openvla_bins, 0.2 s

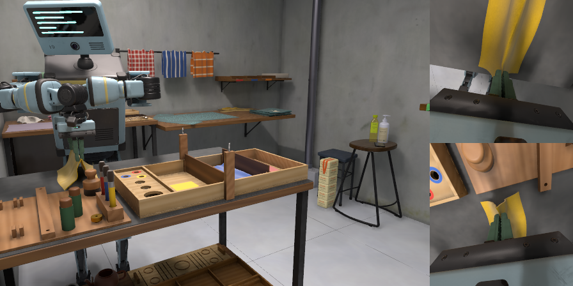R -456 48 1088, 1 98 21, -88 11 -47, 3. L -551 13 1255, 1 98 21, -88 11 -47, 3. Base. Camera 377, -1 -98 -21

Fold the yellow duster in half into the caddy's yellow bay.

127 108 123 128 128 128 0 127 107 125 128 128 128 2 128 128 128
